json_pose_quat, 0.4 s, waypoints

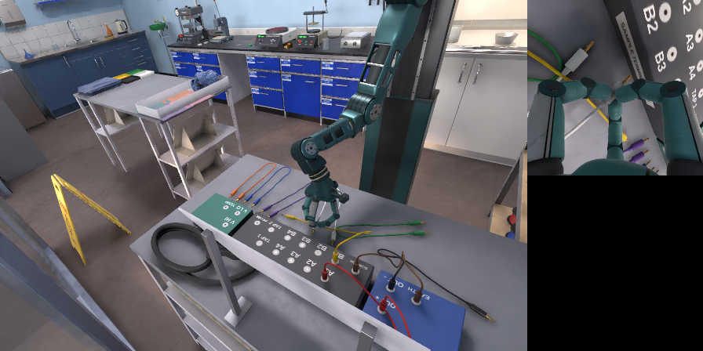R 545 -46 859, 50 8 -86, 54 -81 24, 9, tips 0 -14 136, 8 5 134, -12 7 137. Base. Camera 1043 224 1503, -59 -54 -60, -59 79 -12
{"arm": {"position": [0.545, -0.046, 0.859], "rotation": [0.044, 0.914, 0.308, 0.259], "gripper": 0.009, "thumb": [0.000, -0.014, 0.136], "index": [0.008, 0.005, 0.134], "middle": [-0.012, 0.007, 0.137]}, "base": [0.000, 0.000, 0.000]}

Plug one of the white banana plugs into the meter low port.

{"arm": {"position": [0.524, -0.095, 0.885], "rotation": [-0.039, 0.968, 0.113, 0.220], "gripper": 0.000, "thumb": [0.000, -0.011, 0.134], "middle": [-0.008, 0.005, 0.134]}}
